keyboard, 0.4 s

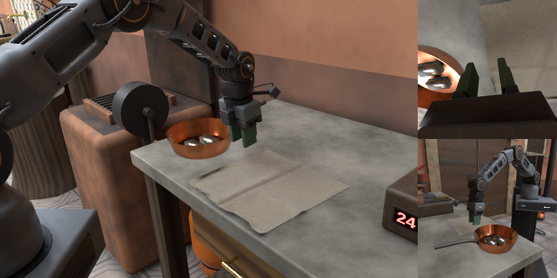R 54 387 858, 7 99 8, 59 2 -80, 36. Camera 452, -3 41 91, 100 8 0

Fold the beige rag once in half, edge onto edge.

> a67 r9 s53 k3 j4
